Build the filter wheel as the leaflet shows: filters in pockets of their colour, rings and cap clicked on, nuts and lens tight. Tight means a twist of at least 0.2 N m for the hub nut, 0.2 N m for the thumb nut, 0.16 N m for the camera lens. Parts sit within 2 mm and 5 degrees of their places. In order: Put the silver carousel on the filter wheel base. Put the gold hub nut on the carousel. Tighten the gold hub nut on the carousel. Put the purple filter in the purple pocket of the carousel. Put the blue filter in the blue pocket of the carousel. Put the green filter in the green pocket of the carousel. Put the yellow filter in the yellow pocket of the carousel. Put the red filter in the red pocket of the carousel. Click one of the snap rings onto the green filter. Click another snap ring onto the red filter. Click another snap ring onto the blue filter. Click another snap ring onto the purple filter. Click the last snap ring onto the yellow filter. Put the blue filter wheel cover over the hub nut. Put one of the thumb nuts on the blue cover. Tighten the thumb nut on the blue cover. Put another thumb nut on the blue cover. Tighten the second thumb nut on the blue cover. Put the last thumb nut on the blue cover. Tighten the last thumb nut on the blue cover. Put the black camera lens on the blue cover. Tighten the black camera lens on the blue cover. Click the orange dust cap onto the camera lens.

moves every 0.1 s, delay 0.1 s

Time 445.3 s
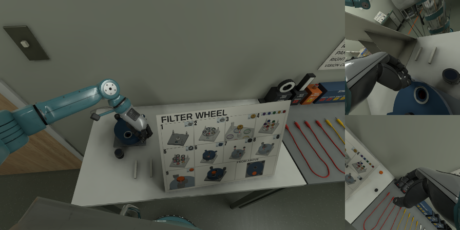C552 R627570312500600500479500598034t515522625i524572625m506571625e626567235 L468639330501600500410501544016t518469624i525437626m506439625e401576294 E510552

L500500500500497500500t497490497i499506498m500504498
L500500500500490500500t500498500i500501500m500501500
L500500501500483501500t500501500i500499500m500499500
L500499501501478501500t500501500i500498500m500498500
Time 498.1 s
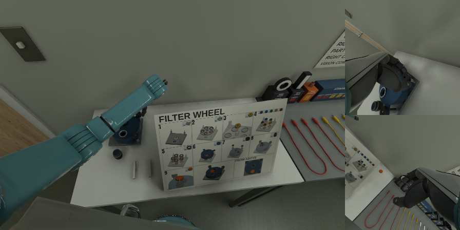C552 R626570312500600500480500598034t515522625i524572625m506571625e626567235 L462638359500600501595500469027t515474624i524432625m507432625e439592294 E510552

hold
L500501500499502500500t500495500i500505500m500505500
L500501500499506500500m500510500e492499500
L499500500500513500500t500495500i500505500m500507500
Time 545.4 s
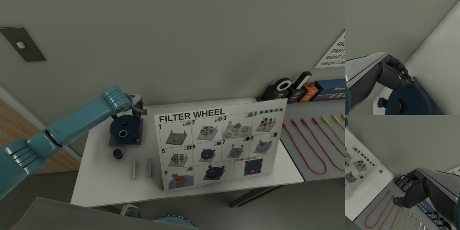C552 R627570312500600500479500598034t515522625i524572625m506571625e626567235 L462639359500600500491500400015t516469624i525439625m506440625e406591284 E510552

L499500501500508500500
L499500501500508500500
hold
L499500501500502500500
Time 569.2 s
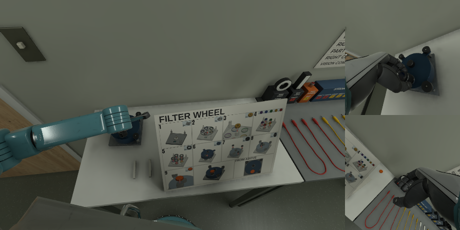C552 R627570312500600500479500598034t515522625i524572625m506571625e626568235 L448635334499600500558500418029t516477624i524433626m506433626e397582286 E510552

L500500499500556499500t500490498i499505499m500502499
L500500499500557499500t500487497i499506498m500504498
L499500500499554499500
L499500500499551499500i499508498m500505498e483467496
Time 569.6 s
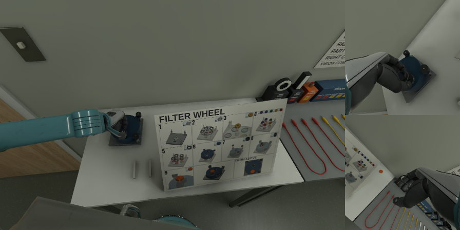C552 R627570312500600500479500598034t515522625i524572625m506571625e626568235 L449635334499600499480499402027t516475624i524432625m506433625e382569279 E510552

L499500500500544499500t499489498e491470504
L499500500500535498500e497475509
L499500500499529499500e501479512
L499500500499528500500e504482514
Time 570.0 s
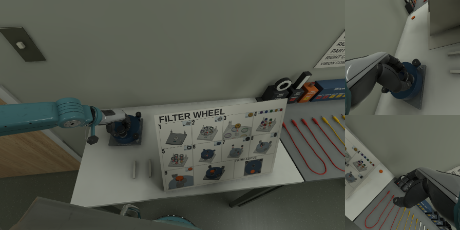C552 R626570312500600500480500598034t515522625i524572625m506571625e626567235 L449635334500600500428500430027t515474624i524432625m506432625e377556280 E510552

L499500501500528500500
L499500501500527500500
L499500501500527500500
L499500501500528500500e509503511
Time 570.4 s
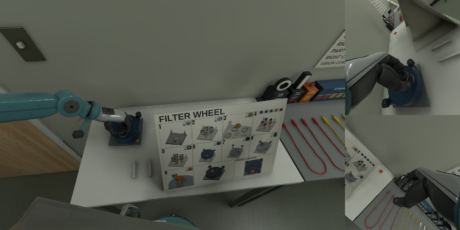C552 R626570312500600500479500598034t515522625i524572625m506571625e626567235 L448635334499600500407499464027t515474624i524432625m506432625e379551285 E510552

L499500501499534500500
L500500501499545500500
L500500501499553500500
L500500501499556500500e537509532
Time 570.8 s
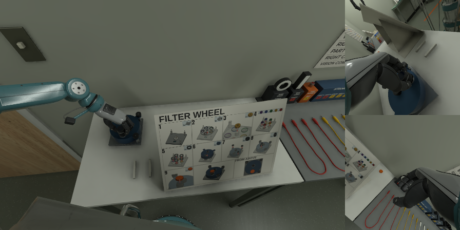C552 R627570312500600500480500598034t515522625i524572625m506571625e626567235 L448635334499600500402499520027t515474624i524432625m506432625e385555291 E510552

L500500501499557500500
L500499501500558500500
L500499501500558500500e543501527
L500500501499558501500
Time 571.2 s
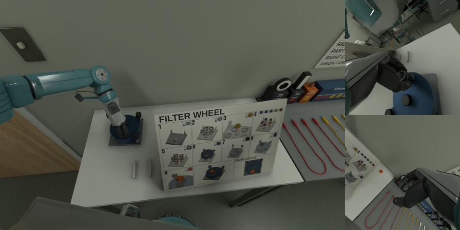C552 R626570312500600500480500598034t515522625i524572625m506571625e626567235 L448635334501600501450500586027t515474624i524432625m506432625e401558303 E510552

L501499501499558501500
L501499500500558501500e529494513
L500499500500558500500
L500499500500557501500
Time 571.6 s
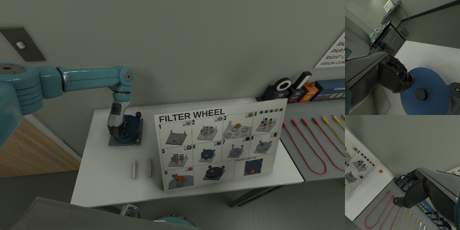C552 R627570312500600500480500598034t515522625i524572625m506571625e626567235 L449635334501600500532500595027t515474624i524432625m506432625e416557311 E510552

L500499500500546501500e509492505
L501499500500524501500
L500499500500507500500t501491498i500506499m500504499
Lt501493498i500505499
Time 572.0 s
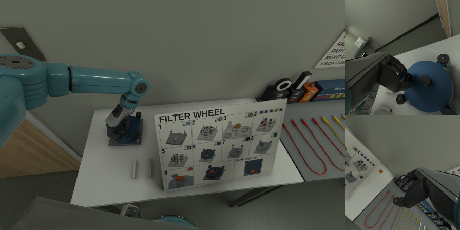C552 R627570312500600500479500598034t515522625i524572625m506571625e626567235 L449635334500600500576500565027t514475624i524433625m506432625e420554313 E510552

hold
hold
Lm500503499
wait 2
L500499501500498500500t501496499i500503499m500502499
L500498501500495500500t500499500i500501500m500501500
L500498500500489500500t500501500i500499500m500499500
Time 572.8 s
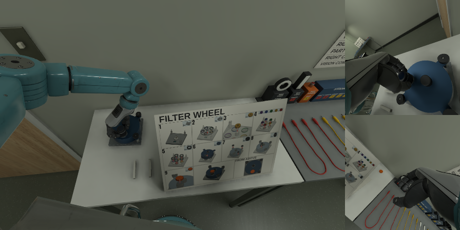C552 R627570312500600500479500598034t515522625i524572625m506571625e626567235 L449635334500600500575500566028t514475624i524433625m506432625e420554313 E510552

L500499500500479500500t500502500i500498500m500499500
L500500500500462500500t500503500i500497500m500498500
L499501500500448500500t500503500i500497500m500497500e488507494
L499501500500442500500i500497500m500497500
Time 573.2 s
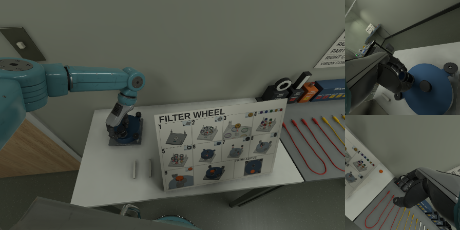C552 R627570312500600500479500598034t515522625i524572625m506571625e626567235 L449635334500600500549500587032t514477624i525430626m506430626e419556312 E510552

L500500500500441500500i499497500
L500500500500440500500t501501500e464501483
L499500500500440500500
L499500499500440500500
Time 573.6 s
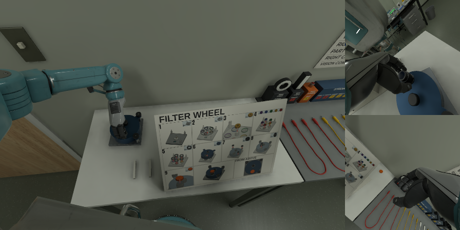C552 R627570312500600500479500598034t515522625i524572625m506571625e626568235 L449635334499600500465500594037t514479624i524427626m506427626e408558307 E510552

L499500499501440499500e454494468
L499500499501440499500
L500500499501442499500m501500500
L501500499501453499500e474487476
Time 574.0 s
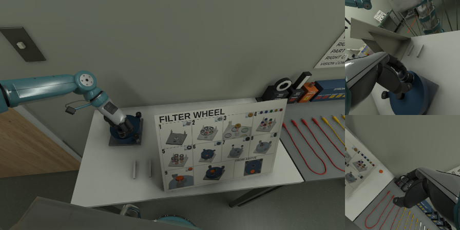C552 R627570312500600500479500598034t515522625i524572625m506571625e626568235 L448635335499600500405499531038t515480624i524427626m506427626e389556294 E510552

L501500499501464499500
L500500499500469500500
L500500499500471500500
L501499499501473500500e495489496
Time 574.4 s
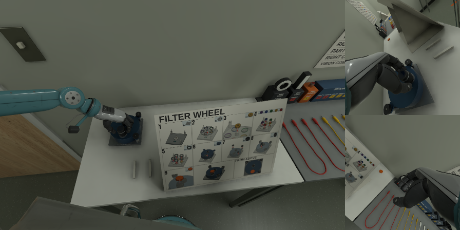C552 R626570312500600500479500598034t515522625i524572625m506571625e626567235 L448635334499600499404499472038t515480624i524427626m507427626e381551287 E510552

L501499499500475499500
L501500499500476499500
L500501499500476500500
L500500500500474500500
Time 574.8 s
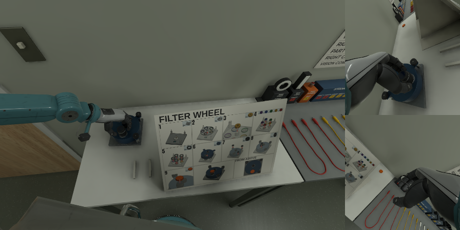C552 R627570312500600500479500598034t515522625i524572625m506571625e626568235 L448635334499600499421499438038t515480624i524427626m507427626e379549284 E510552

L500500500500468500500
L500500501501461500500
L501499501501455500500
L501499501501448500500e519521517
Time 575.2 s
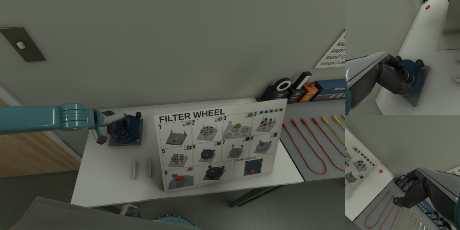C552 R627570312500600500479500598034t515522625i524572625m506571625e626568235 L448635334500600499457499410038t515480624i524427626m507427626e379555282 E510552

L501500501501443501500
L500500501500440501500
L500501499500439501500e542529526
L501501499500440501500
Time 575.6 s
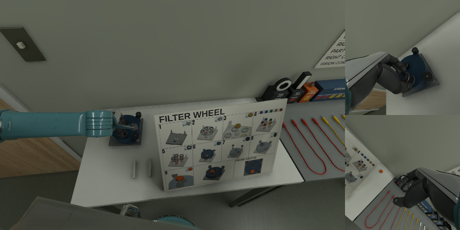C552 R626570312500600500479500598034t515522625i524572625m506571625e626567235 L448635334501600500536499407038t515480624i524427626m507427626e389566290 E510552

L501500499499448501500
L501500499499469501500
hold
hold
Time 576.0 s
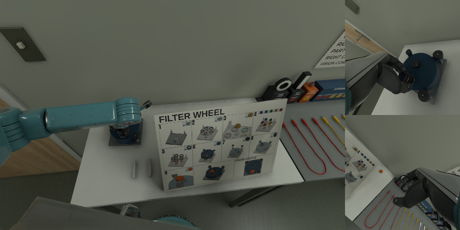C552 R626570312500600500480500598034t515522625i524572625m506571625e626567235 L448635334501600500588499453038t515480624i524427626m507427626e404575296 E510552

hold
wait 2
L500501500
hold
hold
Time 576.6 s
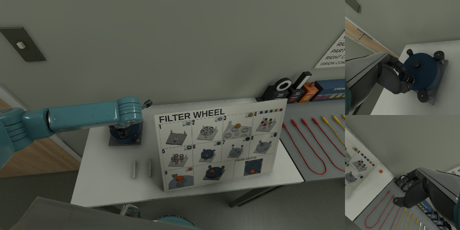C552 R627570312500600500479500598034t515522625i524572625m506571625e626568235 L448635334500600500589500454038t515480624i524427626m507427626e404576297 E510552

hold
L500500500500504500500t500497501i500505500m500505500
L501500500500509500500t500491501i500506500m500506500
L500500500500516500500t500493500i500506500m500506500
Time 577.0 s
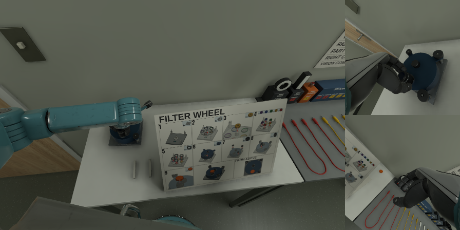C552 R627570312500600500479500598034t515522625i524572625m506571625e626568235 L449635334500600500587500450035t515479625i524429626m507429626e404575296 E510552

L500500500500525500500t500497500i500506500m500506500e483487496
L499501500500539500500t500496499i500502500m500503499
L499501500499552500500t500490498i500503499m499504498
L500500499499559500500t500485496i499504498m499505497
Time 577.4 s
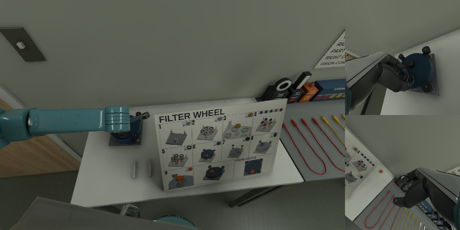C552 R627570312500600500479500598034t515522625i524572625m506571625e626568235 L449635334500600500555500417028t516476625i524433626m507433626e396570294 E510552

L499500500500560499500t500485496i499505498e462468475
L499500500500559499500i499506498m500506498
L499500500500556499500
L499500500499546499500t499487497i499507499
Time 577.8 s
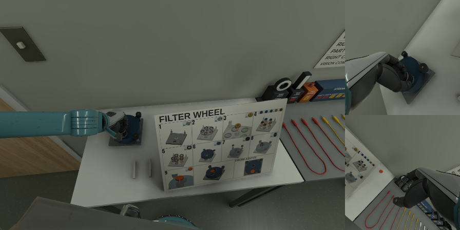C552 R627570312500600500479500598034t515522625i524572625m506571625e626568235 L449635334499600500472499404027t516474624i524432625m506433625e381558285 E510552

L499499500499535499500m500507498
L499500500500529499500e500483506
L499500500500528499500
L499500501499526500500
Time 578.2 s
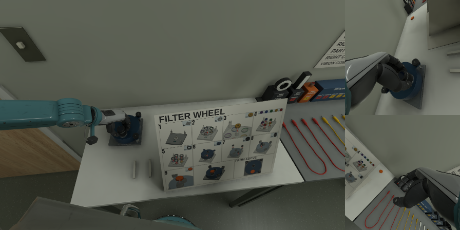C552 R627570312500600500480500598034t515522625i524572625m506571625e626567235 L448635334500600500427500432027t516474624i524432626m506432625e378551283 E510552

L499500501499524500500
L499500501500523500500e505498507
L499500501500523500500e503510502
L499500501499523500500t498487497
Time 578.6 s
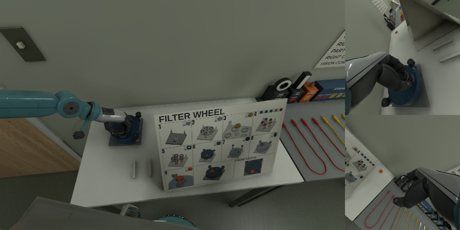C552 R626570312500600500480500598034t515522625i524572625m506571625e626567235 L448635334500600500408500461027t516474625i524432626m506432625e381546288 E510552

L499500501499530500500e508519505
L500500501499542500500
L500500501499552500500
L500500501500557500500
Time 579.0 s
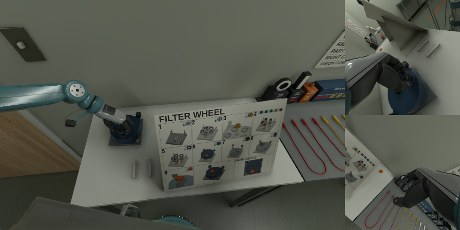C552 R627570312500600500480500598034t515522625i524572625m506571625e626567235 L448635334500600500401500512027t516474625i524432626m506432626e384553290 E510552

L500500501500559500500
L500499501499560500500
L501499501499560501500e547502529
L501499501500560501500
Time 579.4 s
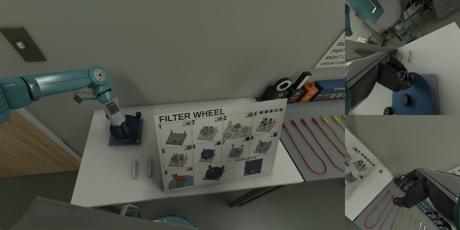C552 R626570312500600500480500598034t515522625i524572625m506571625e626567235 L448635334501600500445500584027t515474625i524432626m506432626e400559302 E510552

L501499500500560501500e539494520
L501499500500560501500
L501499500500560501500e525491512
L501499500500560501500
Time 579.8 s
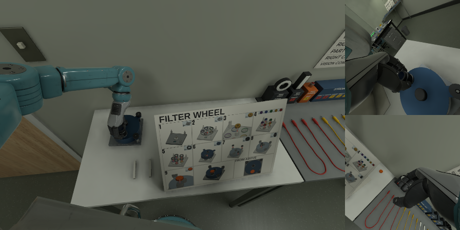C552 R627570312500600500480500598034t515522625i524572625m506571625e626568235 L449635334501600500530500595027t515474625i524432626m506432626e416557310 E510552

L500499500500551501500
L500499500500528501500
L500499500500509501500
hold
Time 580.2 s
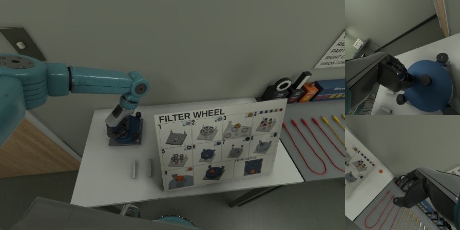C552 R627570312500600500479500598034t515522625i524572625m506571625e626567235 L449635334500600500577500563027t515474625i524433626m506432626e420554313 E510552

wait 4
L500498499
hold
hold
hold
L500498500500498500500t499492498i500504499m500504499
L500498500500495500500t500499500i500501500m500501500
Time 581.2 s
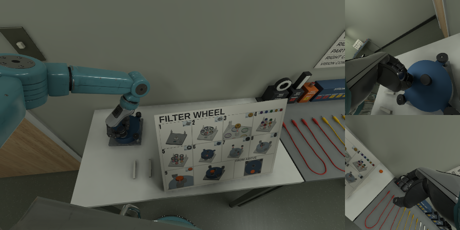C552 R627570312500600500479500598034t515522625i524572625m506571625e626567235 L449635334500600500578500563027t515474625i524433626m506433626e420554313 E510552

L500498500500488500500t500501500i500499500m500499500
L500499500500479500500t501501500i500498500m500499500e498500499
L500500500500465500500t501502500i500497500m500498500
L500500500500452500500t501502500i500497500m500497500
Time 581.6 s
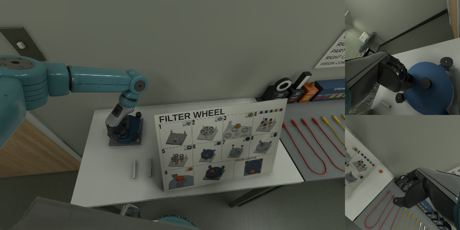C552 R627570312500600500479500598034t515522625i524572625m506571625e626568235 L449635334500600500565500576030t514477625i524432626m506431626e420555313 E510552

L499500500500446500500t500505499i499495499m500494499
L499500500500445500500t500503499m500496499e476503490
L499500500500446500500i500498500m500498500
L500500500501446500500
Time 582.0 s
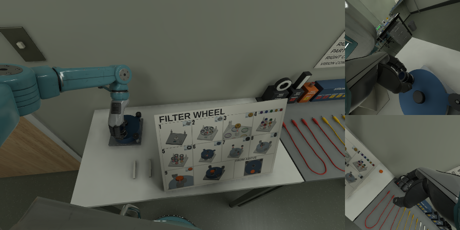C552 R627570312500600500479500598034t515522625i524572625m506571625e626567235 L449635334499600500495500600039t514480624i523427625m506426625e413557309 E510552

L500501499501445500500m500501500e460498478
L499500500500445499500
L499500499500445499500
L499500499501445500500e461491469
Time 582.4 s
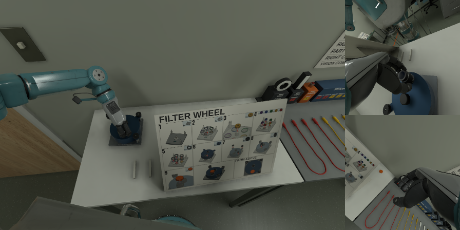C552 R627570312500600500479500598034t515522625i524572625m506571625e626568235 L448635334499600500424500565039t514480624i524427626m506426625e397557301 E510552

L500500499501446500500
L500500499501449500500e473485475
L500500499501459499500
L501499499501469499500
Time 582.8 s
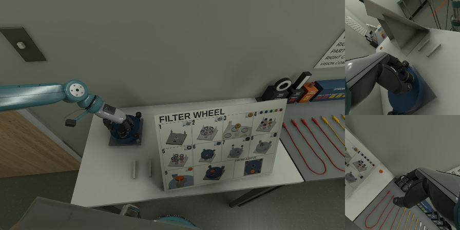C552 R627570312500600500479500598034t515522625i524572625m506571625e626568235 L448635334498600499400498491039t514480624i524427626m506427625e383552289 E510552

L501500499501475499500
L501500499500476499500e497490498
L501500498500476500500
L502500499500475500500
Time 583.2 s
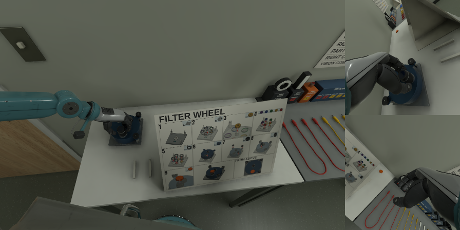C552 R627570312500600500479500598034t515522625i524572625m506571625e626567235 L448635334499600500412499452039t514480624i524427626m506427625e380548286 E510552

L500501499500474500500
L499500501500474500500
L500499501500471500500
L501500501501461500500
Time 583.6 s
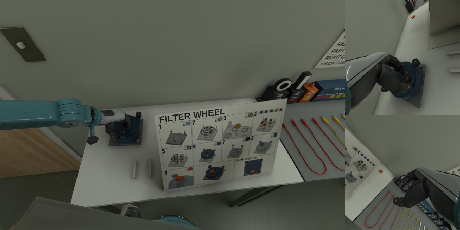C552 R627570312500600500479500598034t515522625i524572625m506571625e626568235 L448635334499600499436499423039t514480624i524427626m506427625e378552283 E510552

L501500501501452500500
L500499501501447500500e520522517
L500499500501445501500
L501500500501445501500
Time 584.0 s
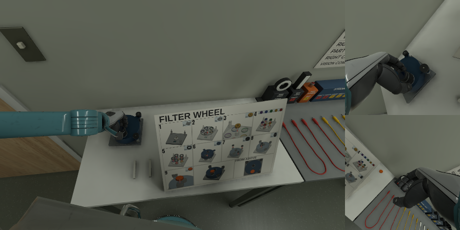C552 R627570312500600500479500598034t515522625i524572625m506571625e626568235 L448635334500600499496499400039t514480624i524427626m506427625e383560286 E510552

L501501500500445501500e539526525
L500501500499444501500
L500500500499448501500
L501501498499468501500
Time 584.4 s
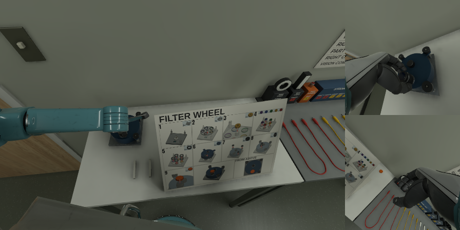C552 R627570312500600500480500598034t515522625i524572625m506571625e626567235 L448635334501600500570500429039t514480624i524427626m506427625e398571295 E510552

L501500498500488501500
hold
hold
hold
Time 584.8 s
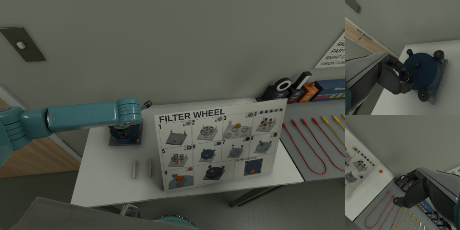C552 R627570312500600500479500598034t515522625i524572625m506571625e626567235 L448635334500600500588500452039t514480624i524427626m506427625e404575297 E510552

hold
L500501501
hold
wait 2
L500501500500504500500t501495501i500506500m500505500
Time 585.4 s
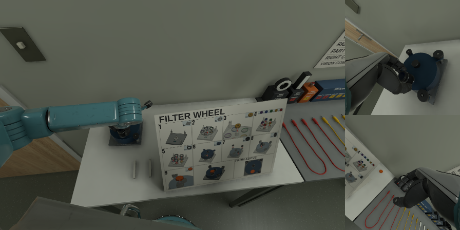C552 R627570312500600500479500598034t515522625i524572625m506571625e626567235 L449635334500600500588500452039t514480624i524427626m506427625e404575297 E510552

L500501500500509500500t501490501
L500500500500516500500i500506500m500505500e489490499
L500500500500525500500t500500499i500506500m500505500
L499500501499540500500t500497499i500503500m500501500
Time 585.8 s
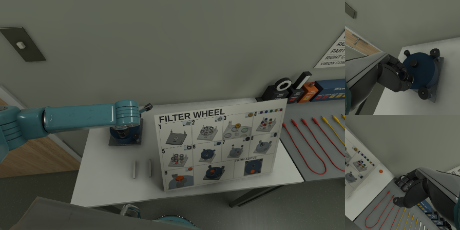C552 R627570312500600500479500598034t515522625i524572625m506571625e626568235 L449635334500600500581500441029t515475625i524431626m506431625e402573297 E510552

L499501500499553500500t500491498i499504499m500502499
L499500499500558499500t500485497i499504498m500503498
L499500499500559499500t500484496i499505498m500504498e463469475
L499500500500558499500i499506498m500505498
